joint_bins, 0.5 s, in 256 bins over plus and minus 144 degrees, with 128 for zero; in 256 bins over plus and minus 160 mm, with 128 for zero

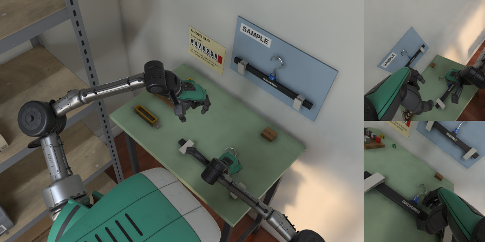R joints 78 25 -75 112 32 -97 89, 512 8 28, 6 10 -99, 98 -21 4, 42, tips 15 18 124, 21 76 126, 4 76 126, -13 75 121, -28 78 110. L joints 142 51 -94 105 108 -75 23, 479 110 323, 2 1 -100, -82 57 -1, 32, tips 15 -15 124, 15 -79 125, 7 -44 75, -10 -40 66, -21 -39 60. Torso joints 194. Base. Camera -115 -176 1144, 54 29 -79, 48 -88 0

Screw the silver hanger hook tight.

133 131 133 135 135 121 128 112 128 128 128 128 128 128 128 128 128 128 128 128 128 128 128 128 128 128 128 128 128 128 85 128 128 128 128 128 128 128 128 128 128 128 128 128 128 128 127 128 128 128
